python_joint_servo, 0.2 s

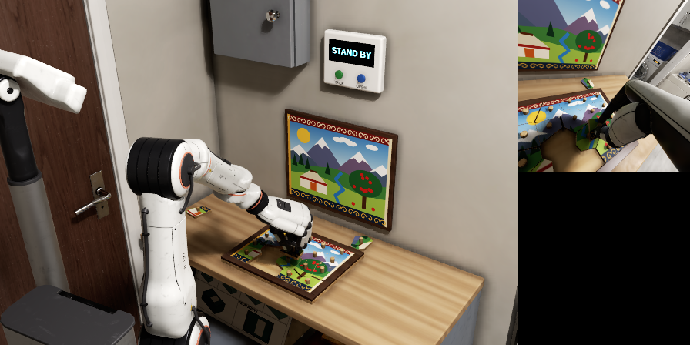R joints -12 0 126 -70 52 103, 581 -10 85, 22 5 -98, 48 -88 7, 0, tips 22 51 177, 23 80 179, 9 63 93, -14 60 82, -31 59 74. Torso joints 435. Base. Camera -583 -567 952, 78 44 -45, 47 -88 -5
arm.servo_j([-0.218, 0.000, 2.206, -1.214, 0.900, 1.792])
arm.gripper.move(0.000)
arm.move_thumb(0.022, 0.051, 0.177)
arm.move_index(0.023, 0.080, 0.179)
arm.move_middle(0.009, 0.063, 0.093)
arm.move_ring(-0.014, 0.060, 0.082)
arm.move_little(-0.031, 0.059, 0.074)
torso.move(0.435)
base.move(0.000, 0.000, 0.000)

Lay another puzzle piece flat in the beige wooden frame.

arm.servo_j([-0.316, -0.039, 2.275, -1.211, 0.926, 1.840])
arm.move_thumb(0.023, 0.058, 0.175)
arm.move_index(0.024, 0.073, 0.177)
arm.move_middle(0.009, 0.063, 0.092)
